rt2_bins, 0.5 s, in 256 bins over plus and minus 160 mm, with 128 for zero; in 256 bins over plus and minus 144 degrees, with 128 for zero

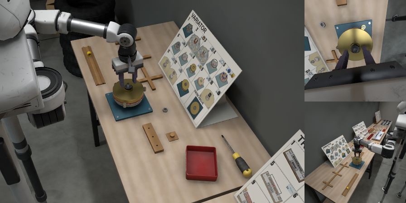R 570 210 971, 0 0 -100, -100 -9 0, 42. Base. Camera 248 -831 1982, 26 64 -72, 93 -36 3

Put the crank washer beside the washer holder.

0 129 129 113 128 128 128 158 128 128 128
